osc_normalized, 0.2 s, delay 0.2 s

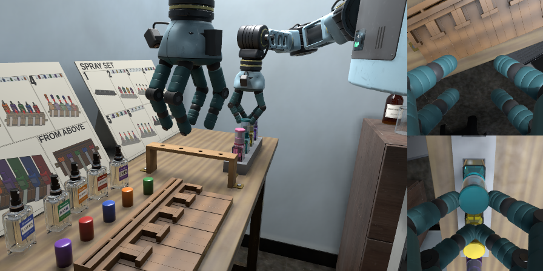R 328 -242 124, 0 0 -100, 98 -20 0, 20, tips 18 -19 130, 19 17 131, -19 6 130, -19 -5 130. L 421 196 207, 0 0 -100, -57 -82 0, 32, tips 19 24 131, 19 -24 131, -19 -24 131, -19 24 131. Base. Camera 349 613 301, 11 -96 -27, -99 -13 4

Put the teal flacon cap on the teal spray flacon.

[0.002, -0.002, -0.016, 0.000, 0.000, 0.000, 0.89, 0.000, 0.000, 0.000, 0.000, 0.000, 0.000, 0.000, 0.000, 0.000, 0.000, 0.000, 0.000, 0.000, 0.000, 0.000, 0.000, 0.000, 0.000, 0.42, 0.000, 0.000, 0.000, 0.000, 0.000, 0.000, 0.000, 0.000, 0.000, 0.000, 0.000, 0.000, 0.000, 0.000, 0.000]
